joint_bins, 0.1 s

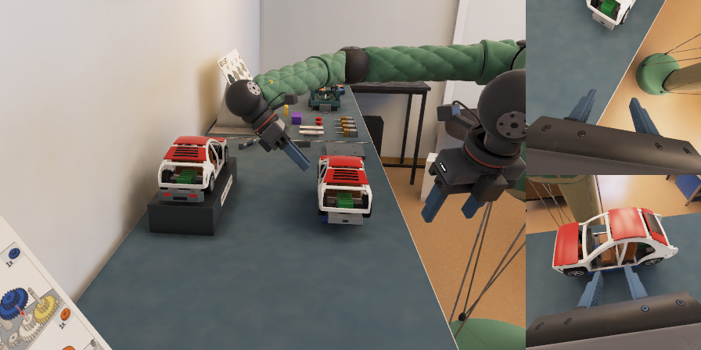R joints 88 -9 -92 65 -48 103 61, 636 340 965, -71 -5 -70, -22 96 15, 39. L joints 102 124 -87 129 114 -88 -53, 337 632 1025, 22 -38 -90, -87 -50 0, 60. Torso joints 602. Camera 419 1312 1336, 29 -88 -38, -95 -32 1

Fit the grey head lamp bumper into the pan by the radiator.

128 136 128 135 128 129 128 95 128 128 128 128 128 128 128 138 128
